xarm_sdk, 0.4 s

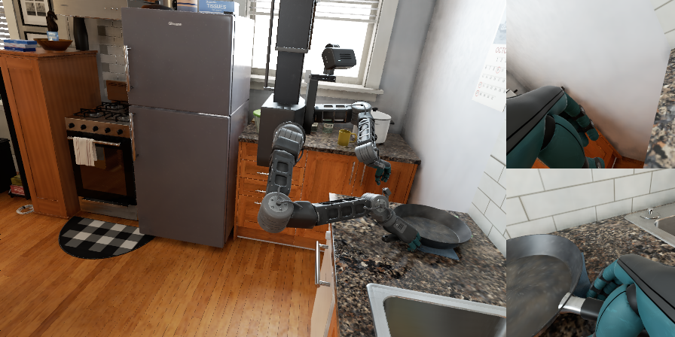R 513 -337 941, 30 55 -78, 83 -56 -7, 48, tips 15 15 124, 21 79 125, 6 77 125, -12 78 121. L 481 31 1001, 18 19 -97, -68 -68 -26, 23, tips 14 -28 124, 21 -65 126, 4 -66 125, -13 -66 122. Base. Camera 99 -1400 1597, -14 91 -40, 98 19 7
right.set_servo_cartesian([513.0, -336.6, 940.6, -174.5, -38.7, 52.7])
right.set_gripper_position(427)
right.move_thumb(14.9, 14.7, 123.9)
right.move_index(21.1, 78.8, 125.1)
right.move_middle(5.6, 77.1, 125.3)
right.move_ring(-12.3, 77.8, 121.3)
left.set_servo_cartesian([481.1, 31.4, 1001.2, -164.8, 0.2, -44.8])
left.set_gripper_position(201)
left.move_thumb(14.4, -27.9, 124.1)
left.move_index(21.2, -65.3, 125.5)
left.move_middle(4.2, -65.9, 125.1)
left.move_ring(-12.7, -65.9, 121.9)
base.move(0.0, 0.0, 0.0)

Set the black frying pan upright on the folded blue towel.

right.set_servo_cartesian([512.7, -336.6, 973.9, -174.5, -38.6, 52.6])
right.set_gripper_position(424)
right.move_thumb(14.7, 15.4, 124.0)
right.move_index(21.1, 78.5, 125.1)
right.move_middle(4.3, 78.0, 125.1)
right.move_ring(-12.3, 78.4, 121.1)
left.set_servo_cartesian([481.1, 31.4, 1001.4, -164.8, 0.2, -44.8])
left.set_gripper_position(200)
left.move_thumb(14.5, -27.9, 124.1)
left.move_index(20.8, -65.9, 125.2)
left.move_middle(4.0, -66.7, 125.3)
left.move_ring(-12.5, -66.1, 121.9)
base.move(-0.1, 0.0, 0.0)
